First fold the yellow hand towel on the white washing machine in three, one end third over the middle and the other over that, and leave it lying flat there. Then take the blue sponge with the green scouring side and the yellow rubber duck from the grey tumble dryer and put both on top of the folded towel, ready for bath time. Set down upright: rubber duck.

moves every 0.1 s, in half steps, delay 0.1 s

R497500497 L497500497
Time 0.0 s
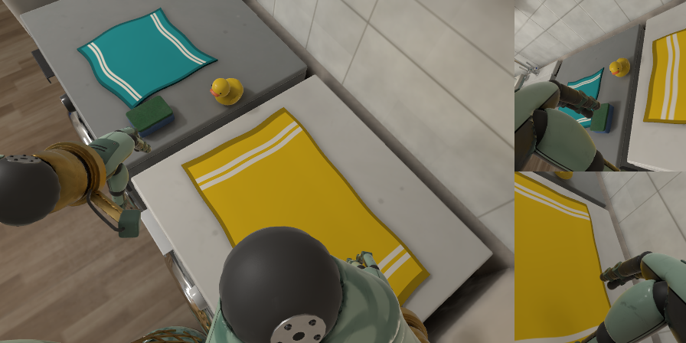C564 R542636262500600500516500599081t513490603i518589604m503590605e505557253 L462614298500600500484500401081t513510603i518411604m503411605e404553266

R497504497 L497506497
R497518497e500520503 L497518497e503520503
R499534499e500538503 L497534497e503538503
R499546499e503546503 L497546500e504546504
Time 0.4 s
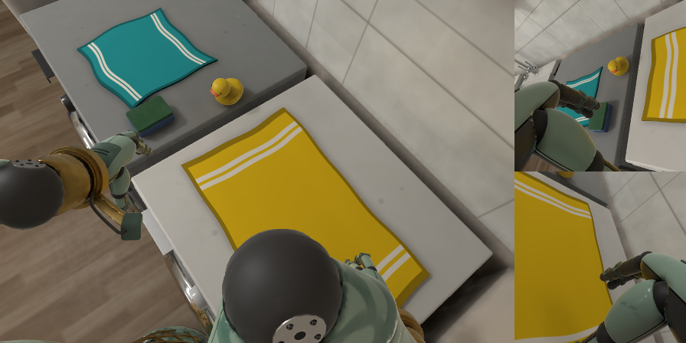C564 R542640262500600500516500599081t513490603i518589604m503590605e505561254 L462618298500600500484500401081t513510603i518411604m503411605e404557266

R496550499e507546504 L497550500e506546505
R497544497e504544504 L497546497e504544504
R497538497e500542503 L497540497e503542503
R497538497e500542503 L497538497e503542503
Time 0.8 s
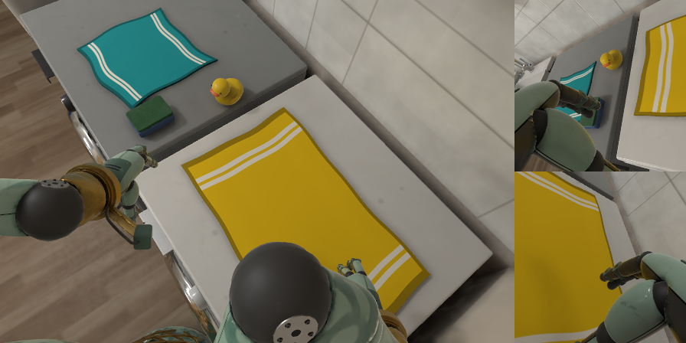C564 R542649262500600500516500599081t513490603i518589604m503590605e506568254 L462627298500600500484500401081t513510603i518411604m503411605e405564266

R497532497e496540502 L497532497e500542503
R499518499e492532500 L497520497e499534501
R499506499e494514500
hold
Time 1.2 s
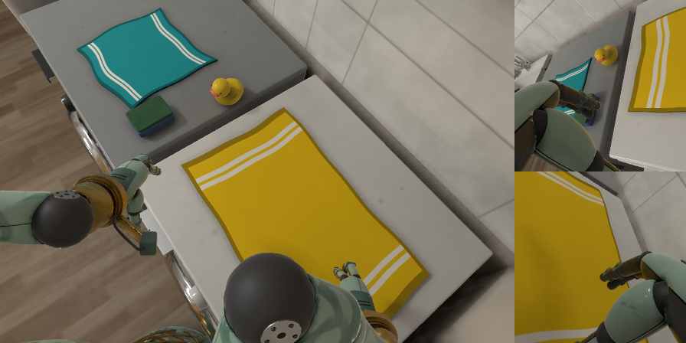C564 R542655262500600500516500599081t513490603i518589604m503590605e505576254 L462633298500600500484500401081t513510603i518411604m503411605e404572266

hold
hold
hold
Rm500499500
Ri498500500m500487500
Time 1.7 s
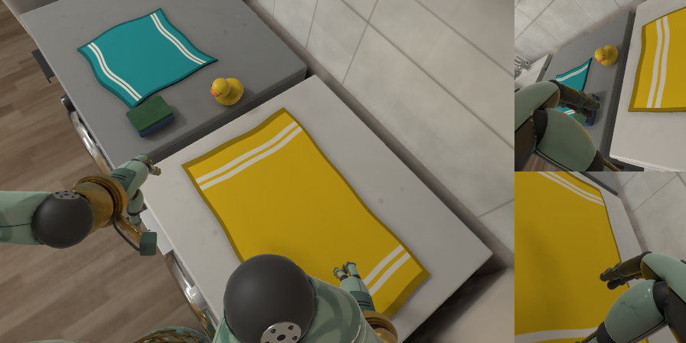C564 R542655262500600500516500599081t513490603i518589604m503590605e505576253 L462633298500600500484500401081t513510603i518411604m503411605e404572266

Ri497500500m500460488
Ri496500500m501453471
Ri496500500m502462460
Ri498500500m502482467
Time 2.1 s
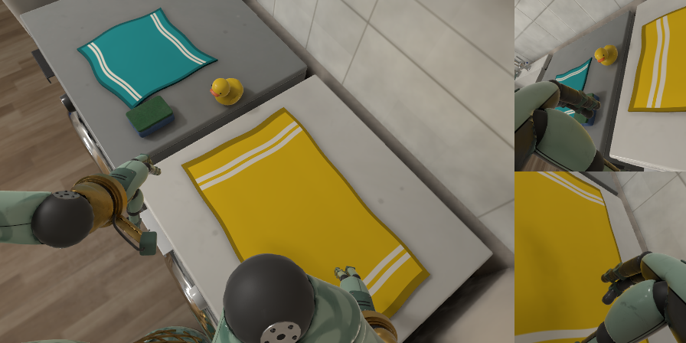C564 R542655262500600500516500599066t513490603i515589604m504547588e505576253 L462633298500600500484500401081t513510603i518411604m503411605e404572266

hold
hold
Rm500500498
Lm500501500
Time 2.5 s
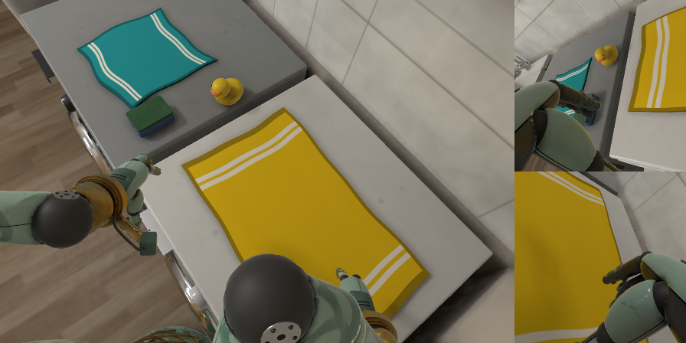C564 R542655262500600500516500599061t513490603i513589604m505536563e505576253 L462633298500600500484500401081t513510603i518411604m503411605e404572266

Li498500500m500513500
Li497500500m500540488
Li496500500m501547471
Lm502538460
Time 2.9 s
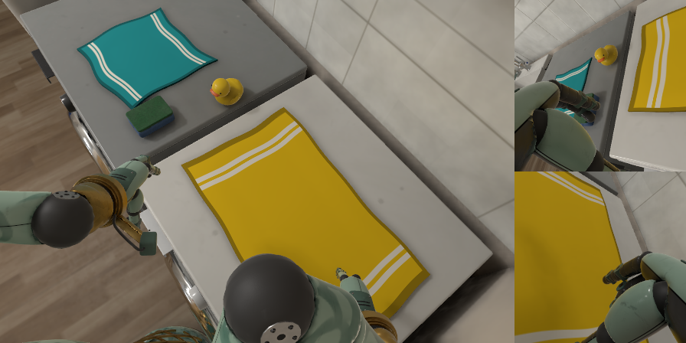C564 R542655262500600500516500599061t513489603i513589604m505537562e505576253 L462633298500600500484500401080t513510603i516411604m503425605e404572266

Li498500500m502518467
hold
Lm500501494
hold
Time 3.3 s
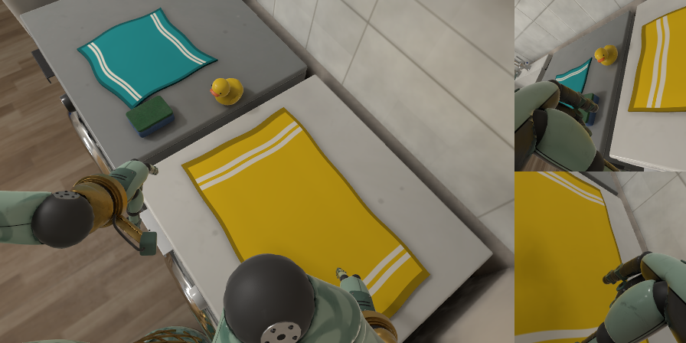C564 R542655262500600500516500599061t513489603i513589604m505537562e505576253 L462633298500600500484500401061t513511603i513411604m505463564e404572266

R493502523500506500500t500503501i500497501 L493504502501506499500t500496501i499504501
R484510564501516499500t500512503i500488503m500500498 L485508511504520498500
R477516593501522499500t500505502i500495502m500499500 L480514519506528497500t500496501
R473516603501524499500t500499500i500502500m500500501 L477516522504530496500i500502501
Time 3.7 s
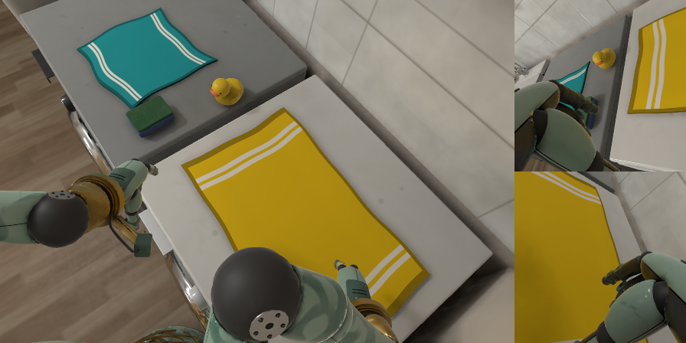C564 R541657271500600500523500597052t513495605i513582606m505537561e496579259 L460634300501600502475502403056t513507604i512415605m505463563e399574268

R473516603501524499500m500500501e446526526 L478514521506530497500t500499500
R475518602503524500500e471514511 L480514516506530497500
R479528594503522500500e496510507 L481514515506530497500
R483542587504520498500e513518515 L481514515506530497500
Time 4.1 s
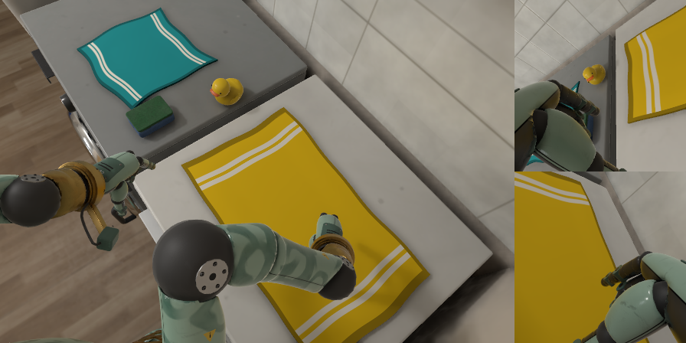C564 R535661294500600500540500592057t513492604i513585605m505537562e489582262 L456637305504600505453506412054t513506604i513416605m505463563e390578272

R484552564503516500500e514534526 L481516518507530495500
R491558530e503548535 L481516521507530495500
R497546506e497544530 L480516519506530497500
R497520497e498524514 L478514518504530498500
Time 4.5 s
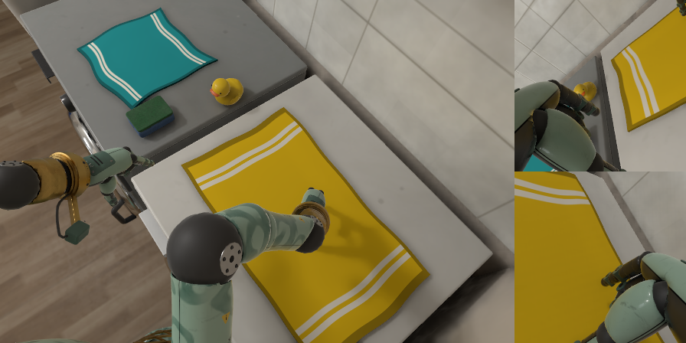C564 R533672305500600500548500588057t513491604i513585605m505537562e491588267 L453640309508599508437511423054t513506604i513416606m505463563e382583274

R498504496e500508503 L484510512504522498500
Re503504503 L493504505504510498500
hold
hold
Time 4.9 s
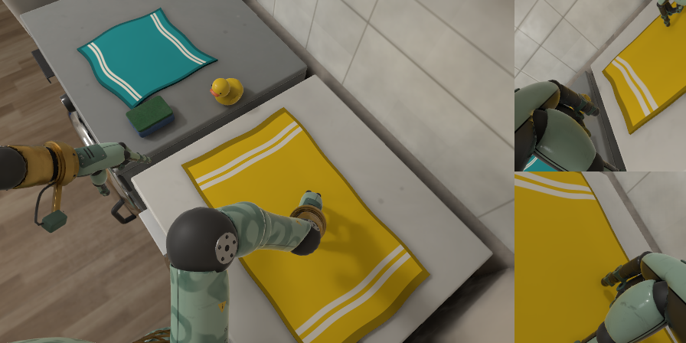C564 R533674305500600501548499588057t513491604i513585605m505537562e490591268 L449642313511599509425515435054t513506604i513416606m505463563e377587275

L501502496
hold
hold
hold
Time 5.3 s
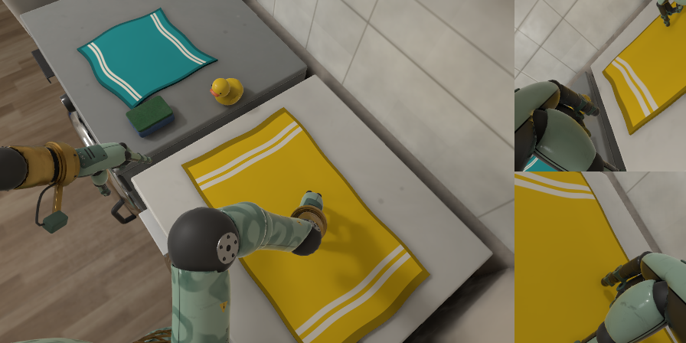C564 R533674305500600501548499588057t513491604i513585605m505537562e490591268 L450643313511599509425514435054t513506604i513416606m505463563e377587275

hold
R497500494 L498500493
hold
hold
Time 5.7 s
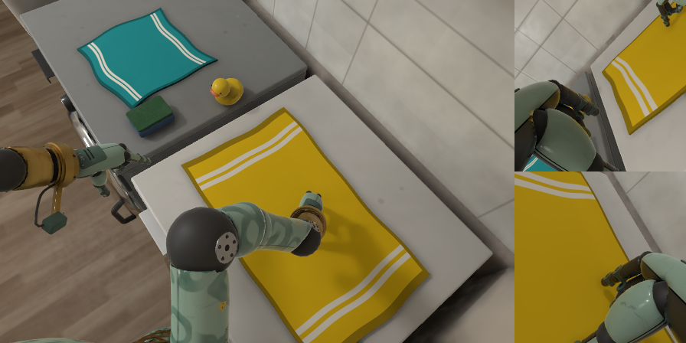C564 R533674305500600501548499588057t513491604i513585605m505537562e490591268 L450643312511599509425514435054t513506604i513416606m505463563e377587275

hold
hold
R500504497
R500506497
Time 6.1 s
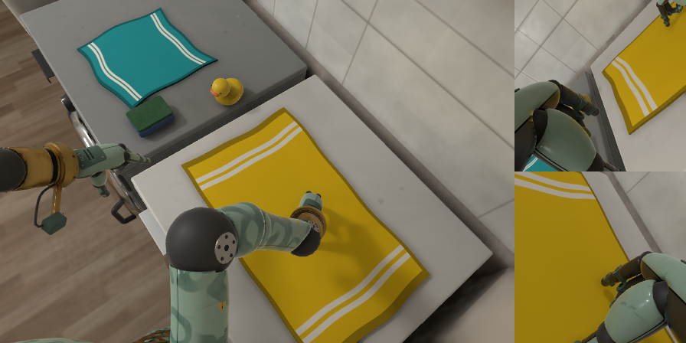C564 R533674305500600501548499588057t513491604i513585605m505537562e490591268 L450643312511599509425514435054t513506604i513416606m505463563e377587275

R500504497
R499504499
R497506497
hold
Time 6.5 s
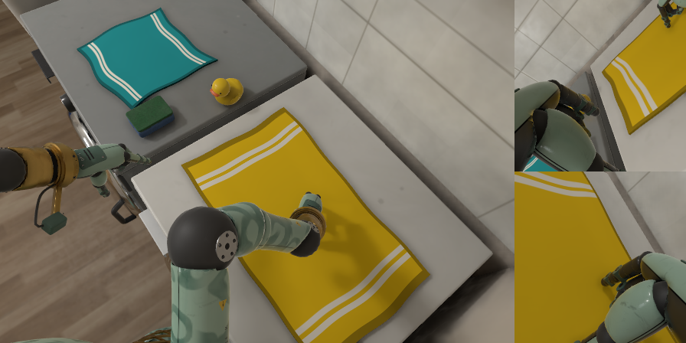C564 R533676305500600501548499588057t513491604i513585605m505537562e490592269 L450643312511599509425514435054t513506604i513416606m505463563e377587275

R500502497
hold
hold
hold
R498502496
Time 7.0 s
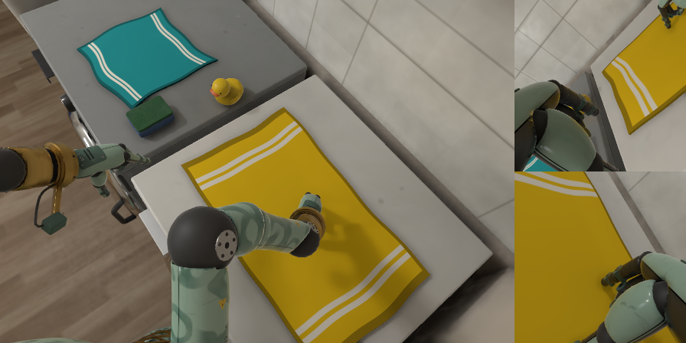C564 R533676305500600501548499588057t513491604i513585605m505537562e490593269 L450643312511599509425514435054t513506604i513416606m505463563e377587275

R498504496
hold
R499502499
R499504499
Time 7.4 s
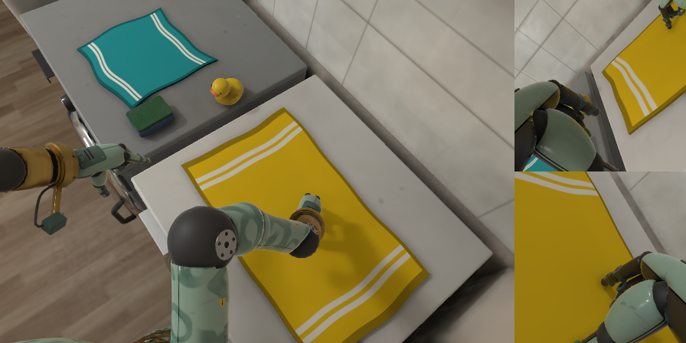C564 R533677305500600501548499588057t513491604i513585605m505537562e490593269 L450643312511599509425514435054t513506604i513416606m505463563e377587275

hold
hold
R500502497
Ri499503499
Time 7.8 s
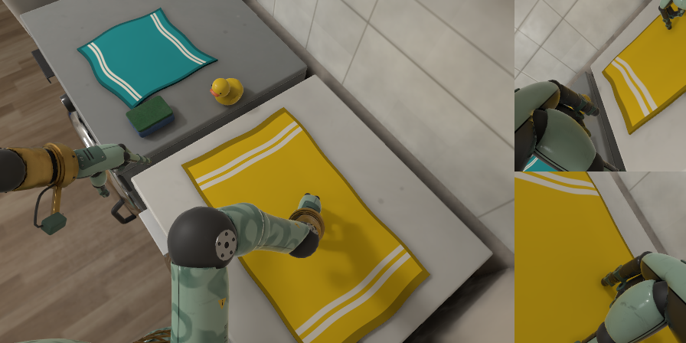C564 R533677305500600501548499588057t513491604i513585605m505537562e490593270 L449643312511599510425514435054t513506604i513416606m505463563e377587275

R500504497
hold
R500504497i500502499
hold
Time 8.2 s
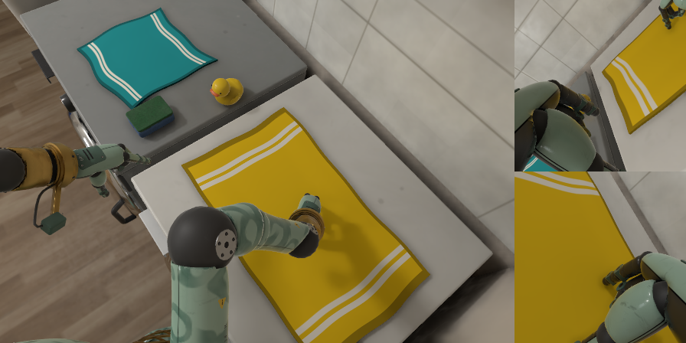C564 R532677305500600500548499588058t512491604i512587604m505537562e490594270 L449643312511599510425514435054t513506604i513416606m505463563e377587275

hold
hold
Rt501500500i501503499
R500506497
hold
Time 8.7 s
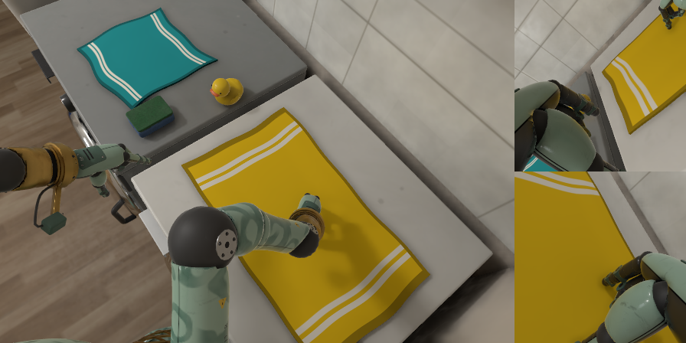C564 R533677305500600500548499588058t512491604i512586605m505537562e490594270 L449643312511599509425514435054t513506604i513416606m505463563e377587275

hold
hold
hold
R497504486t501501500
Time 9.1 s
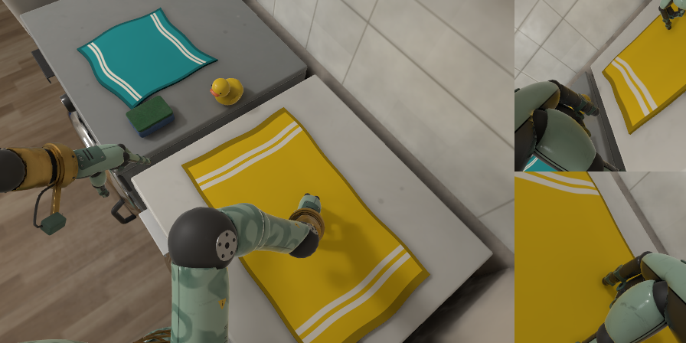C564 R533677305500600500548499588058t512491604i513587605m505537562e490594270 L449643312511599510425515435054t513506604i513416606m505463563e377587275

R491506462
R485506445
R483506438
R484506437t500498499
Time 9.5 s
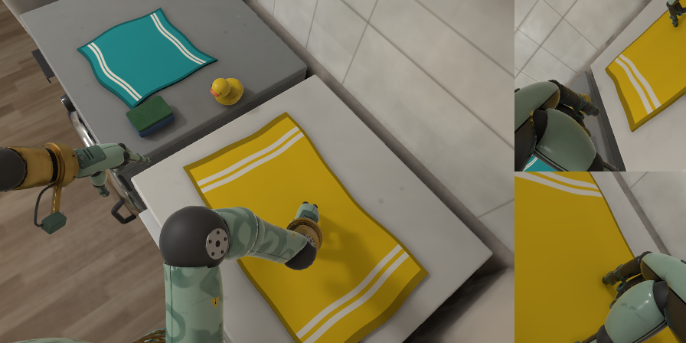C564 R530677297500600501548499588056t513494604i513588604m505537562e486593269 L449643312511599509425514435054t513506604i513416606m505463563e377587275

R486506438
R486506441t500498499i500501499
R486506441t500499499
R488506451t500500499
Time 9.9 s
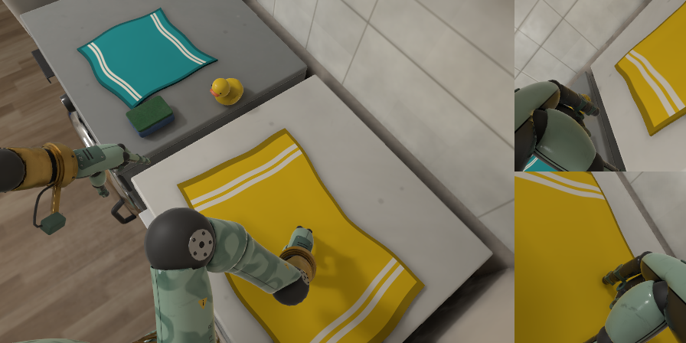C564 R527677287500600501548499588056t514493603i513588604m505537562e484593269 L449643312511599509425514435054t513506604i513416606m505463563e377587275

R495506473t500502500
hold
hold
Rt499501500
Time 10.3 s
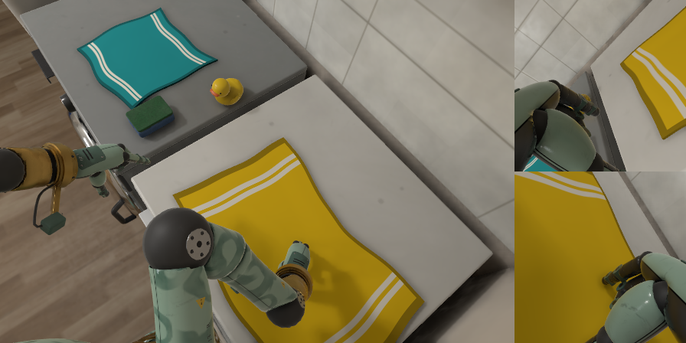C564 R526677281501600501548499588055t514495603i513587604m505537562e484594269 L449643312511599509425515435054t513506604i513416606m505463563e377587275

Ri499501499
hold
Rt498501501
hold
Ri500501499
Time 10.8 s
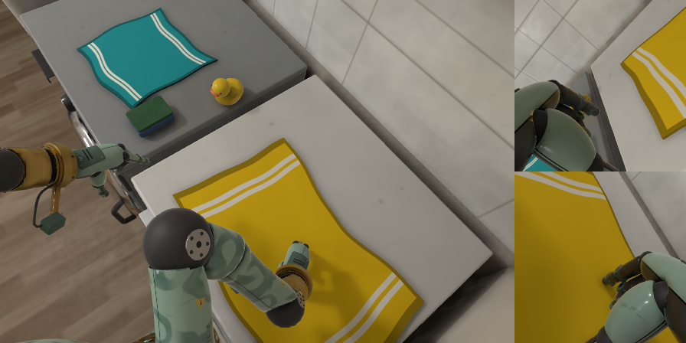C564 R525677281500600501548499588054t514495603i513587604m505537562e484594269 L449643312511599509425515435054t513506604i513416606m505463563e377587275

Rt498501500i500501499
Ri500502499
hold
Ri500503498
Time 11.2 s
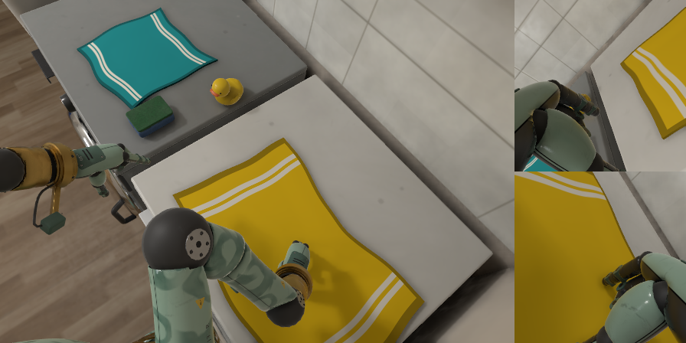C564 R525677281500600500548499588054t514496604i513587604m505537562e484594269 L449643312511599509425515435054t513506604i513416606m505463563e377587275

Ri500503498
Ri500503498
Ri500503498
Ri500504498
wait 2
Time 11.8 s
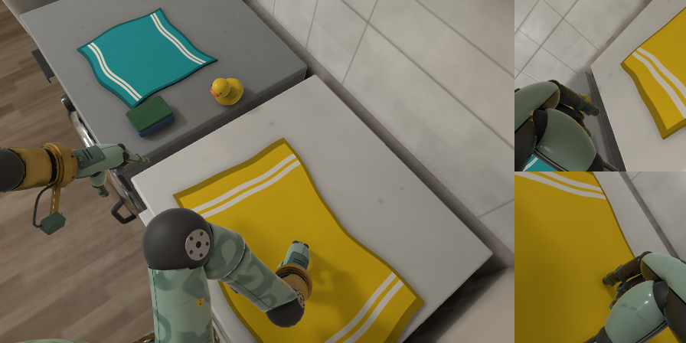C564 R525677281500600500548500588054t514496604i513588604m505537562e484594269 L449643312511599510425515435054t513506604i513416606m505463563e377587275

hold
Ri501504498
Ri501504498
Ri501504498
Rt497501500i500504498
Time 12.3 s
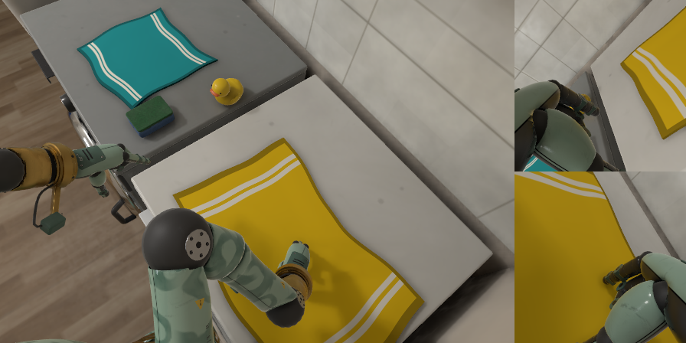C564 R525677281500600500548500588054t514496604i513589604m505537562e484594269 L449643312511599509425515435054t513506604i513416606m505463563e377587275

hold
hold
Ri500503498
Ri500503498
Ri500503498
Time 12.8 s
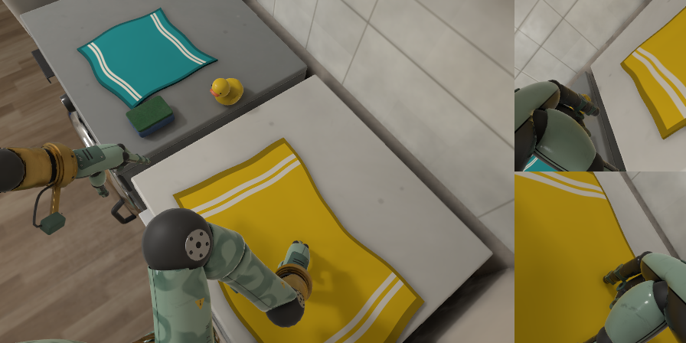C564 R525677281500600500548500588054t513496604i513589604m505537562e484594269 L449643312511599509425515435054t513506604i513416606m505463563e377587275

Ri500503498
Ri500503498
Ri500503498
Ri500503498
R509506502i500503498
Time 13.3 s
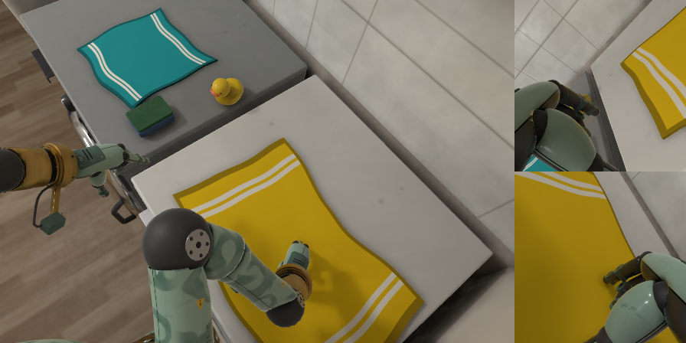C564 R525677281500600500548500588054t513496603i513589604m505537562e484594269 L449643312511599509425515435054t513506604i513416606m505463563e377587275

R515506511i500503498
R519506515i500503498
R521506516i500503498
R513506509i500503498
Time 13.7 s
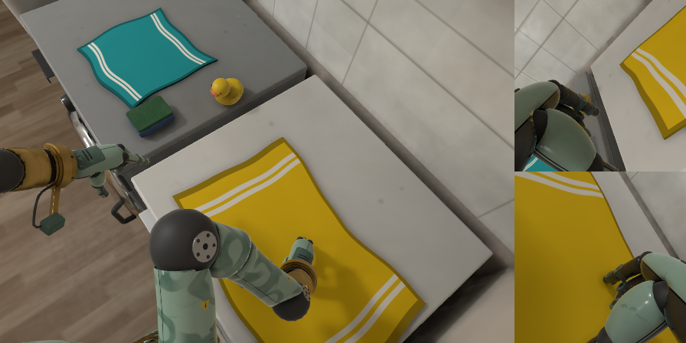C564 R528677283500600500548500588055t512495603i513589604m505537562e486593269 L449642312511599510425515435054t513506604i513416606m505463563e377587275

Ri500503498
Rt500502500i500503498
R503506500i500503498
Ri500503498
Rt501502501i500503498
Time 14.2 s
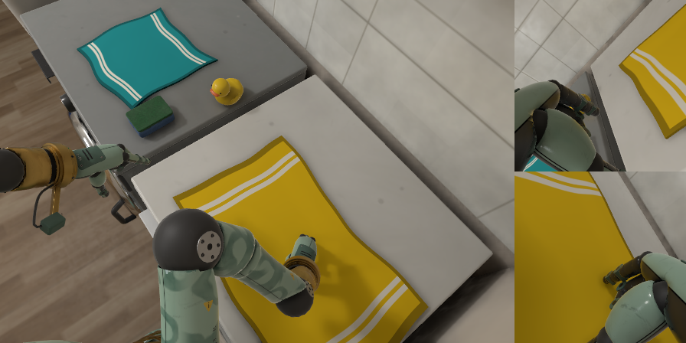C564 R529677284500600500548500588056t512495603i513589604m505537562e487593269 L449643312511599510425515435054t513506604i513416606m505463563e377587275

Ri500501498 Lt500499500i500499500
R499482507502506507500t501505502i500499498e511468483 L522518506494502500500t500496501i500501501
R492446520505514518500i500499498e536414443 L550546519487506502500t500491502i500507502m500500498
R484436545507518522500t501501501i500496501e535410432 L569564525485506502500t499500500i500501500m500500499
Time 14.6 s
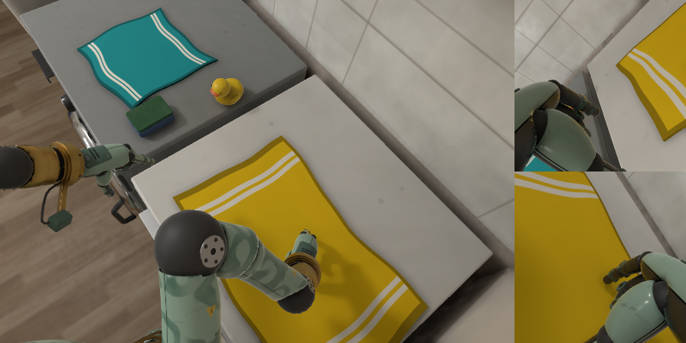C564 R528672287494600502553502585052t512498605i513588602m505537562e490584264 L454648314510599504424511436050t513503605i513418606m505463562e383590279

R479450570505520515500t500498500i500496503e516446453 L573568526484506499500t500502499
R478470589503522506500t500497500 L572568528484508499500m500500501
R476490597503522500500 L568568530484508499500
R475502599501520496500 L549550520487504499500
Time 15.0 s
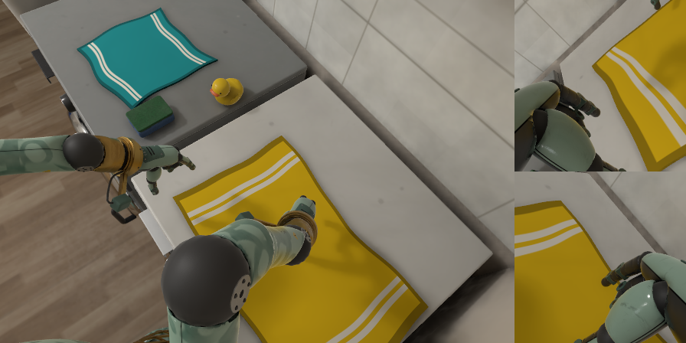C564 R524665306488599505565504576053t513495605i513584605m505537562e492579259 L471662321509599490420501439052t513504604i513417606m505463562e400604288

R475504599503520494500 L520522508494502497500
R476504597503520494500 L503504497
R476504597503518494500
R479504592501516496500
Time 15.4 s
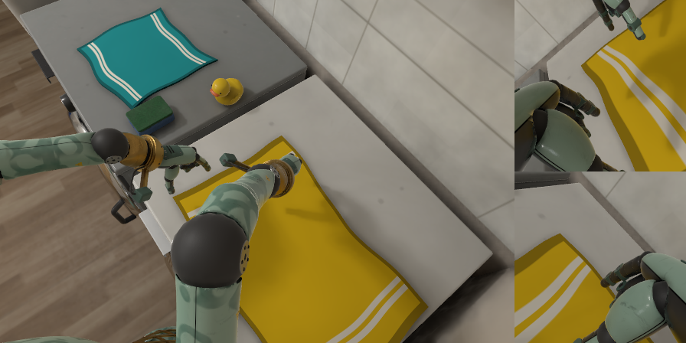C564 R519666326493599507575501566052t512495605i513584605m505537562e492585264 L474665322510599487420500440052t513504604i513417605m505463562e403608289

R481506580503516497500
R485508570503514497500
R488506543503508497500
R495504512
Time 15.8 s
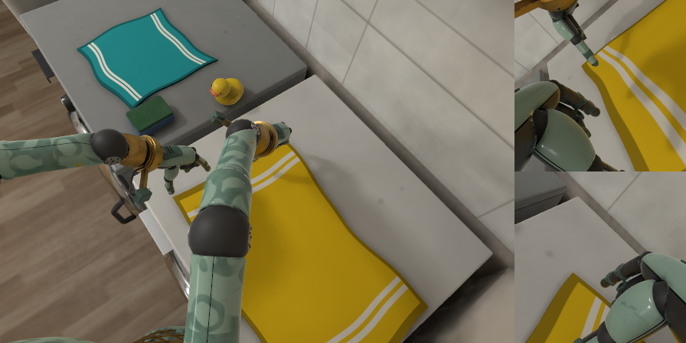C564 R516666343496600508582499557052t513495605i513584605m505537562e494600272 L474665322510599488420501440052t513505604i513417605m505463562e403608289

hold
hold
hold
hold
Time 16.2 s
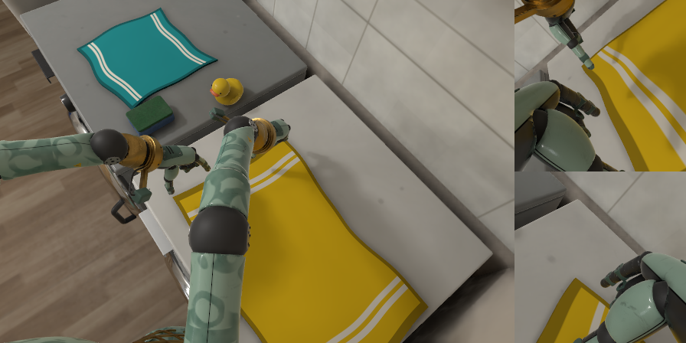C564 R516666344496600509582498557052t513495605i513584605m505537562e493603273 L473665322510599488420501440052t513505604i513417605m505463562e403608289

R498502493
hold
hold
R498500493500500500500
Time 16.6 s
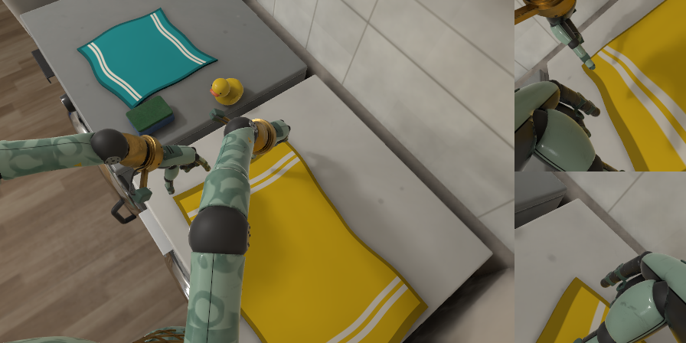C564 R516667344496600509582498557052t513495605i513584605m505537562e493603273 L474665322510599488420501440052t513505604i513417605m505463562e403608289

hold
hold
R498512496 L504514493
R500524497 L511530488500502500500
R500530497 L514536488
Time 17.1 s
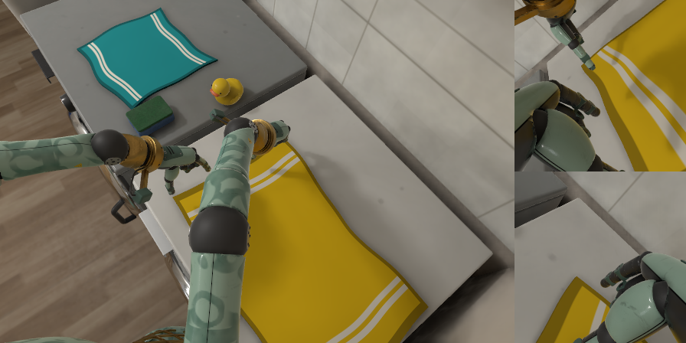C564 R516669344496600508582498557052t513495605i513584605m505537562e494605274 L474667321510599488420501440052t513505604i513417605m505463562e404610289

R500530497499500499500 L515536487501504501500
R499530499 L513534485
R500526497499498501500 L512532487501502499500
R500514494 L505520491
